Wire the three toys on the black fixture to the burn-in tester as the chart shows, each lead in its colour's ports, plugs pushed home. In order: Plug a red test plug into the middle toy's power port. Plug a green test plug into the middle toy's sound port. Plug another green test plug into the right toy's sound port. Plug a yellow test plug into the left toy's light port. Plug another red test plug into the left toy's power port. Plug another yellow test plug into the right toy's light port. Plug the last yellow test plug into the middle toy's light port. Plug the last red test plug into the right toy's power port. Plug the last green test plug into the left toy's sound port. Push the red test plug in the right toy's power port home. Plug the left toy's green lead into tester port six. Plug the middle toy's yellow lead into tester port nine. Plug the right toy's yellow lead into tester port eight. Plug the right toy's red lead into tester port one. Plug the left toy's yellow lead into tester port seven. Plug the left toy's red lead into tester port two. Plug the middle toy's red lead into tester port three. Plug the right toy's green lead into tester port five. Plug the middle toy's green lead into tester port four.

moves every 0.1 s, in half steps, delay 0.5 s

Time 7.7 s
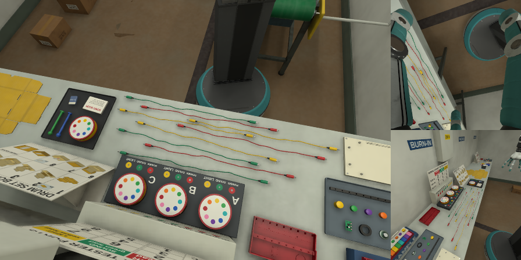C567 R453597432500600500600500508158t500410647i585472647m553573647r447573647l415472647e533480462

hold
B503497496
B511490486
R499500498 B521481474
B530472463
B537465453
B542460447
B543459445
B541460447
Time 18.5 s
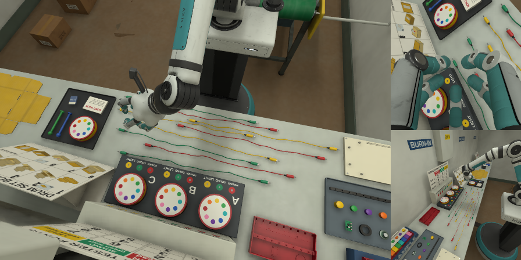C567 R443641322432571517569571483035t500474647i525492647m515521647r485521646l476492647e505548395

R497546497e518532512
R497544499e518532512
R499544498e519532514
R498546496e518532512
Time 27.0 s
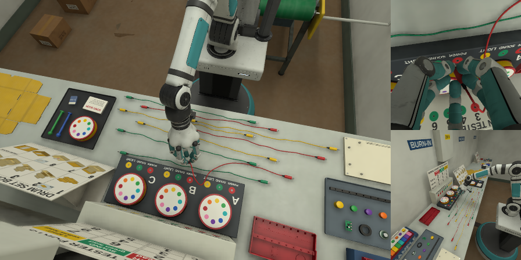C567 R483676296506588453532454417017t500483647i515495647m511513647r489513647l485495647e506581409

hold
Rr512500497
hold
R495508498r512500496
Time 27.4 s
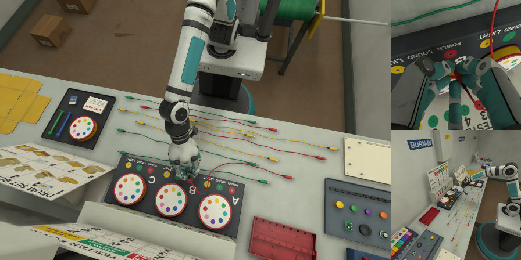C567 R483682283510582444520443420017t500483647i515495647m510513647r489513647l485495647e503584401

R495516498497500497500m488499496
R497524497496500495500r512499496
R497524499
R497518499m488498495r513499496
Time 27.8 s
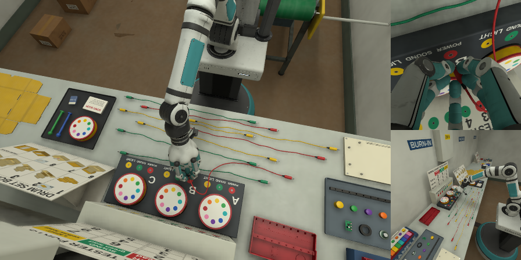C567 R483683283510582444520443420017t500483647i515495647m510513647r489513647l485495647e503585400

R497514499
R497512499m487498495
R497512499r513499495
R497514499
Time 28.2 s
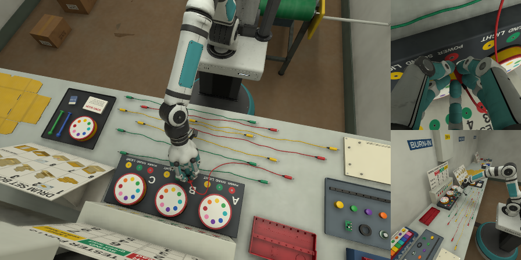C567 R483686282511581442519441421017t500483647i515495647m510513647r490513647l485495647e502585399

hold
hold
R496508502507500501500
R497508503513500501500r514498495
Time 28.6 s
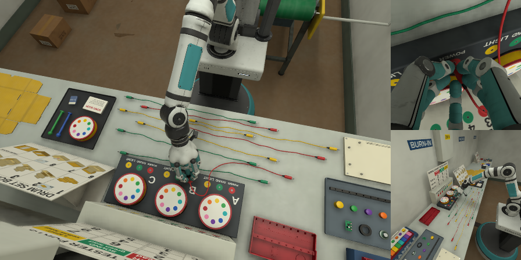C567 R483688282512581442519441422017t500483647i515495647m510513647r490514647l485495647e502586398

R497510503516500502500
R497512503517500504500m486497494r514497495
R497512503514500503500
R496512502511500500500m486496494r514496494
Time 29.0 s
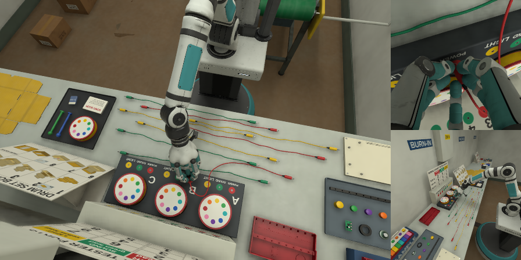C567 R483688282512580442519441422018t500483647i515495647m510514647r490514647l485495647e502586398

Rm485495494
Rr514495494
R498512501503500501500m485495493r514495493
Rr514494493
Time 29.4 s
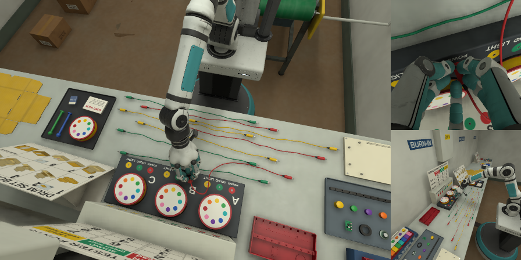C567 R483688284510586450520449417019t500483647i515495647m511514647r490515647l485495647e502586397

Rm485495493
Rm485495493r514494493
Rm484494493r515493493
R496514500m484494492
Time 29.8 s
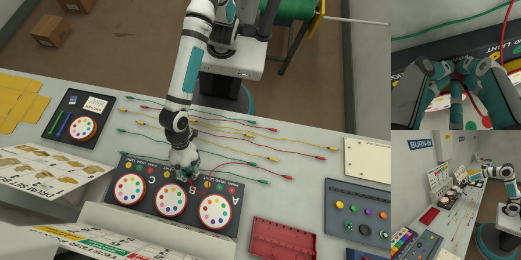C567 R483688284510588453520452415019t500483647i515495647m511514647r490515647l485495647e502587396

R494516500r515493492
R494518500r515493492
R494520500r515493492
Rm484494492r515493492
R496518502
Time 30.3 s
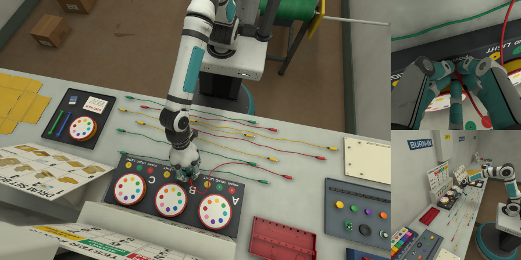C567 R483688284509588453520452415019t500483647i515495647m510514647r490515647l485495647e502587396

R496516502m484493491r516494492
R496516502
R496518500m483493491
hold
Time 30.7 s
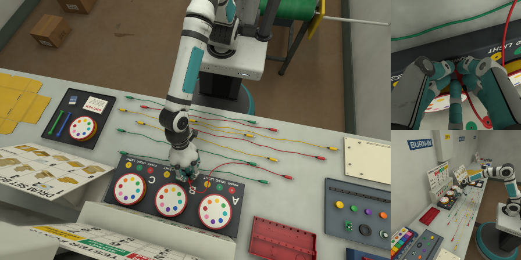C567 R483689284509587452520452415018t500483647i515495647m510514647r490514647l485495647e502587396

Rr517495492
Rm483492491
hold
Rt500498501
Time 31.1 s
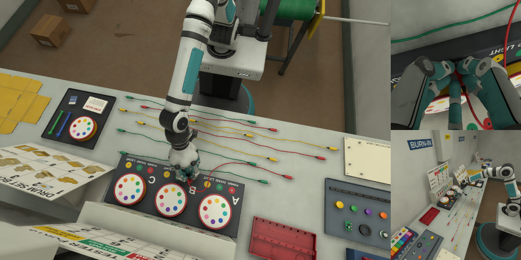C567 R483690284509588453520452415017t500484647i515495647m510514647r489513647l485495647e502587396

hold
R497504497t500493501i503499500m484495491r515499493l497499500
R494502496506502500500t500489501i507498500m487498492r513502494l493498500
R495502493511502500500t500485501i509497500m489502492r511506494l491497500
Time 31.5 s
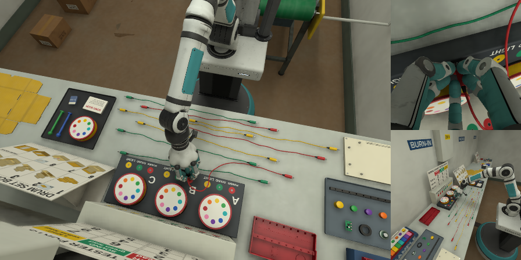C567 R483690284509588453520452415016t500485646i515495647m510514647r489512646l485495647e502587395

R497500493516502502500t500485501m490503492r510508494
R499498487519504503500t500485502m490504494r509508496
R500494483519506503500t500487503m490503495r508508497
R501492480516504502500i501500500m490504497r507508499
R502490478512502502500t500494503m491504498r506509500
